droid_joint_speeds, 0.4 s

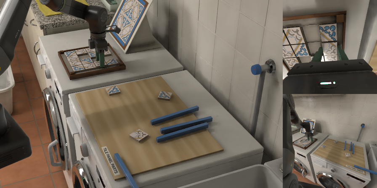R joints -25 58 63 0 59 40, 653 202 39, 0 0 -100, -26 -97 0, 48. Torso joints 490. Base. Camera -176 -1273 928, 49 69 -54, 81 -59 -1

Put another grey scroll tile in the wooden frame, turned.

[0.00, 0.02, 0.00, 0.00, -0.02, 0.01, 0.44, 0.000, 0.000, 0.000, 0.000]
